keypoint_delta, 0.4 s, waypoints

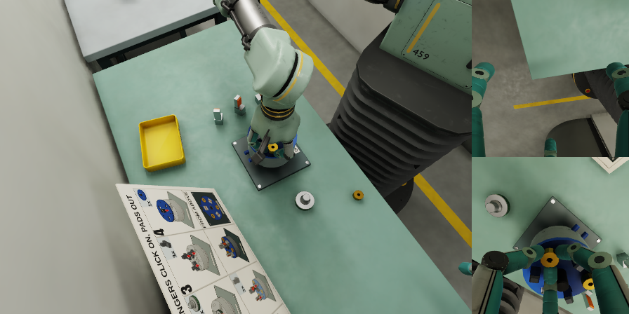R 49 558 292, 0 100 0, -58 0 81, 18, tips 0 -17 146, 14 8 146, -15 9 146. L 386 472 -29, 0 100 0, -73 0 69, 142, tips 0 82 147, 71 -41 147, -71 -41 147. Base. Camera 689, -6 90 43, 100 6 0

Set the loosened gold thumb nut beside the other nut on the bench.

R500496500495499516505499485t500509496i488494493m513493493 L500500500 B500500500
